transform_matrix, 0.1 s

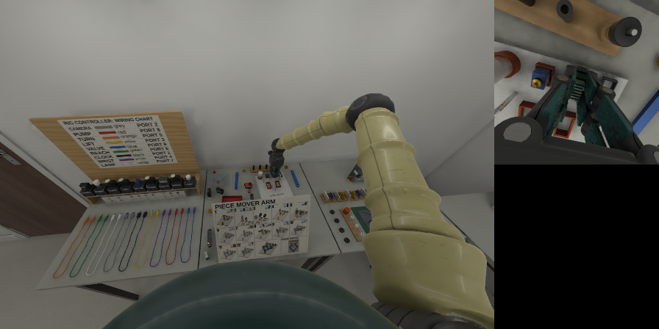R 849 -254 39, 0 0 -100, 9 -100 0, 13. Base. Head -5 45. Camera 132 -8 856, 70 -6 -71, -9 -100 0
matrix: 0.996 0.090 0.001 0.849 0.090 -0.996 -0.002 -0.254 0.001 0.002 -1.000 0.039; gripper: 0.013
base: 0.000 0.000 0.000
head: -0.089 0.786

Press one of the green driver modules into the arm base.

matrix: 0.996 0.090 -0.002 0.849 0.090 -0.996 0.000 -0.253 -0.002 0.000 -1.000 0.037; gripper: 0.000
